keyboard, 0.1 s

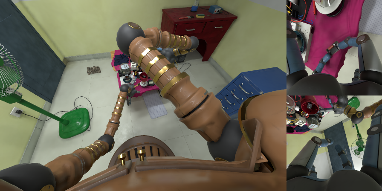R 68 477 622, -79 60 14, -60 -71 -37, 14, tips 0 -17 179, 140 0 163, 0 17 179, -143 0 160. L -110 865 642, 16 82 55, 96 0 -28, 42, tips 0 31 163, 146 0 158, 0 -31 163, -146 0 158. Camera 872, 0 83 56, 100 0 0

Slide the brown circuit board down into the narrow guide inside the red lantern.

R> x1 L> x13 thumb 0 -6 0 middle 0 5 0
